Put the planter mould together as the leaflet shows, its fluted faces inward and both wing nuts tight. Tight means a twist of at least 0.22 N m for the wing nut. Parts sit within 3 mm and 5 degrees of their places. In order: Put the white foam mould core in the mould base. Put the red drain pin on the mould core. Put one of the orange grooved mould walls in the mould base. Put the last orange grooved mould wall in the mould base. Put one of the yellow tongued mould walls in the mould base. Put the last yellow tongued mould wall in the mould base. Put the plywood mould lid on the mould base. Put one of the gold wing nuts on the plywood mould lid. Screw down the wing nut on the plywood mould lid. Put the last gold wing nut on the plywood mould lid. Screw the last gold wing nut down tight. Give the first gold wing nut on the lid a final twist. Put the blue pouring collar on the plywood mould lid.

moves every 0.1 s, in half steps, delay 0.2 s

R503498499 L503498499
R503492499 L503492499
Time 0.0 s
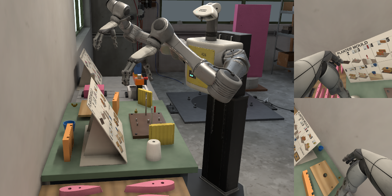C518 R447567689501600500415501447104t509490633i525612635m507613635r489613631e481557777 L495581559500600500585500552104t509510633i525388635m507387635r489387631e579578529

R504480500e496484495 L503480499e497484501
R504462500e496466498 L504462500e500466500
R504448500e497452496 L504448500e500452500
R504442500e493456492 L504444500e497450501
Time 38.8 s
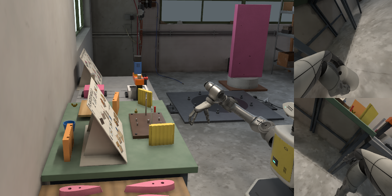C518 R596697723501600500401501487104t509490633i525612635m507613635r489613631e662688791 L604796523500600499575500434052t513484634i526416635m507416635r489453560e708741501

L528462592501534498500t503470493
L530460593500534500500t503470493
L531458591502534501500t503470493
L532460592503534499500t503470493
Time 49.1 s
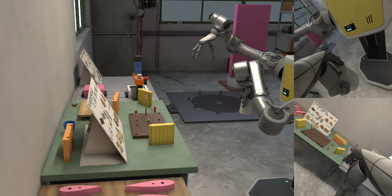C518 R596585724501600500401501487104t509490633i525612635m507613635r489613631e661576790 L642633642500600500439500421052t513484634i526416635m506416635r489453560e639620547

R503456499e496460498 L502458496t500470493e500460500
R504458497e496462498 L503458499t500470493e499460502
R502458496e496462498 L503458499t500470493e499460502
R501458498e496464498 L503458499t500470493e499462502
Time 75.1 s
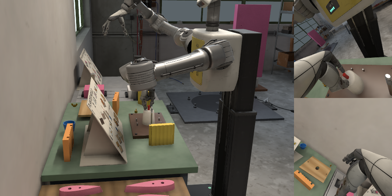C518 R458550704501600500401501487104t509490633i525612635m507613635r489613631e525540771 L507632623506600504432507427014t515470634i516428636m506453580r489456571e500568522

Lt495532498i508469498m499444547
Lt496524496i506479497m500448527
Li505489498m502464507
Lm502484500
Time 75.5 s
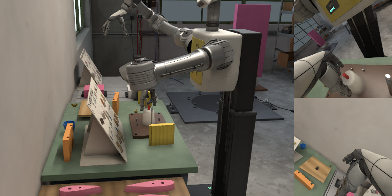C518 R458550704501600500401501487104t509490633i525612635m507613635r489613631e525540771 L507632623506600504432507427070t510498636i521399637m505424628r489456571e500568522

hold
hold
L503470499t501493501i500505500m500505500
L503440499t502490501i500508500m500509500
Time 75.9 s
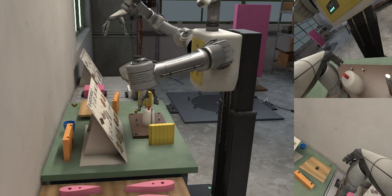C518 R458550704501600500401501487104t509490633i525612635m507613635r489613631e525540771 L507632623506600504432507427104t509510633i525388635m507388635r489456571e500568522

L503410499t502488501i500510500m500511500
L503396499t502489500i500509500m500511500e497436496
Re498500499 L500388500t502490500i500510500m500510500e498428499
L498386499t502490500i500510500m500510500e500434500
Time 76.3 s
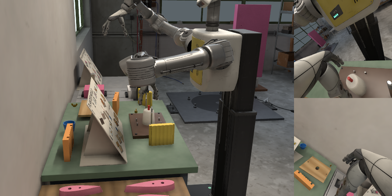C518 R458550704501600500401501487104t509490633i525612635m507613635r489613631e525540771 L507622623505600504432506427088t510500634i525397635m507396635r489456571e500562521

Re493508496 L495386493t502489500i500510500m500510500e503438499
L488388484498504499500t502490500i500510500m500511500e506436501
L471404469496508503500t500498500i500502500m500501500
L450420453495512504500t500488499i500507500m500506499r500500498
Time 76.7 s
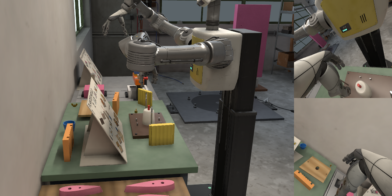C518 R458550704501600500401501487104t509490633i525612635m507613635r489613631e526539771 L506599623505600504432506427061t512487634i525409635m507410635r489456571e500547520

L436452434492516507500t500500501i500502500m500502500r500500501
L426478422491518509500t499500500i500501500m500501500
L424492418491518509500t500489498i500507499m500506499r500500499e507494490
L423496420491518509500t500500499i500502500m500502500r500501500
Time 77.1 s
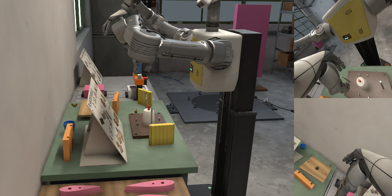C518 R458550704501600500401501487104t509490633i525612635m507613635r489613631e525541771 L497583614502600501426502432045t514478634i525417635m507417635r489456570e503539518

L422500422490520510500t500502500
L420504421491520513500m500498501r500500501
L421502419491520513500
L422500417492520511500e498498504
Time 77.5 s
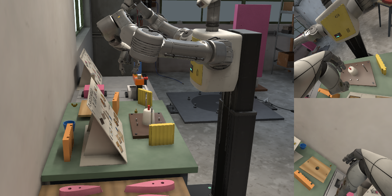C518 R458550704501600500401501487104t509490633i525612635m507613635r489613631e525541771 L480582598495600496418494443042t514477633i525419635m507419635r489457571e504539516

L424500418492520511500
L423504420491518513500e494488511
L422506422492518514500e496478512
L419504423492520514500e495468518
